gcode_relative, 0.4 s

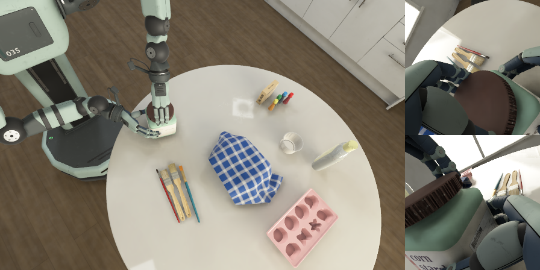R 437 216 60, 34 92 -20, 94 -34 1, 81, tips 13 -4 105, 17 95 100, 4 93 103, -11 93 101. L 448 233 128, 0 1 -100, -87 50 1, 81, tips 10 11 103, 19 -89 104, 4 -89 105, -11 -86 102. Camera 816 17 833, -26 36 -90, 63 77 12

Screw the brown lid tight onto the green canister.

T1 G91 G1 X0.0 Y0.0 Z0.0 A0.0 B0.0 C0.0 S70.1
T2 G91 G1 X-0.5 Y0.5 Z-4.1 A-0.1 B0.0 C-8.3 S72.3
T2 M100 (thumb) 1.5 0.0 0.0
